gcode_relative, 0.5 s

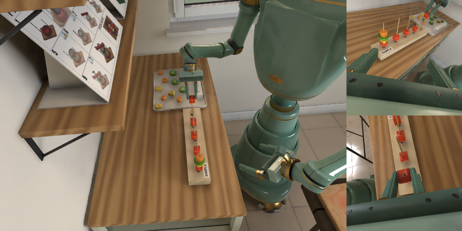R 387 -261 916, 39 51 -76, 79 -62 0, 27. L 486 162 972, 5 -89 -45, -100 -5 0, 110. Camera 986 400 1719, -41 -56 -72, -77 64 -6

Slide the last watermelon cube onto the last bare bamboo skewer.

T1 G91 G1 X0.2 Y-0.4 Z-11.9 A0.0 B0.1 C0.1 S24.2
